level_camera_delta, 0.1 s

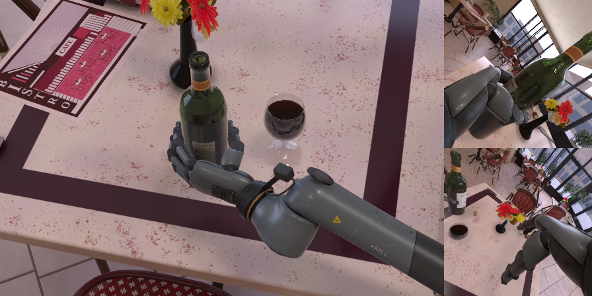R 174 734 1015, 0 100 0, -97 0 23, 96, tips 17 -13 122, 29 106 123, 6 107 125, -18 107 121. L -58 930 765, -12 0 99, 99 0 12, 60, tips 17 -10 123, 27 -87 125, 6 -87 125, -16 -89 121. Camera 1099, -3 79 62, 100 3 0

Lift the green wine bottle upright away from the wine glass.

done
